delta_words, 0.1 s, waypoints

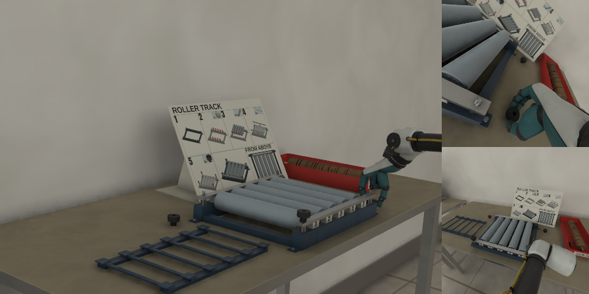R 468 507 1875, 0 100 0, -70 0 71, 25, tips 15 25 124, 24 64 125, 6 65 125, -10 40 63, -21 39 56. Base. Camera 532, 1 19 98, 100 -5 0

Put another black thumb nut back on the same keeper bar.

R up 30 close 15t501518495i499492498m500490496r500500496l500500497 B500500500
